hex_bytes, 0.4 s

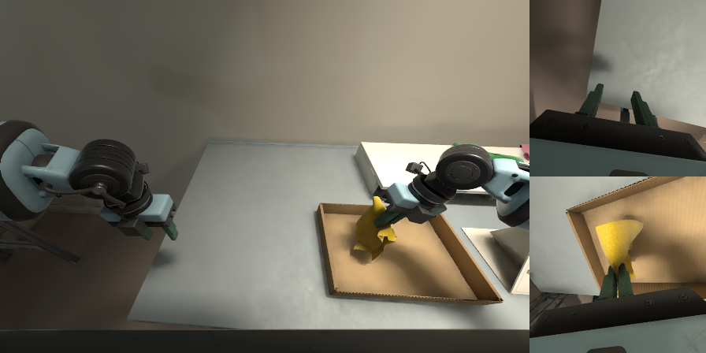R 303 432 253, -28 96 0, 96 28 -6, 5. L -242 406 209, 0 100 0, 100 0 0, 50. Base. Head 0 46. Camera 571, 0 72 70, 100 0 0

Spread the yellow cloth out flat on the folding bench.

81AADB85C8AA7F67FFF678008008008008008008C2800800800800800
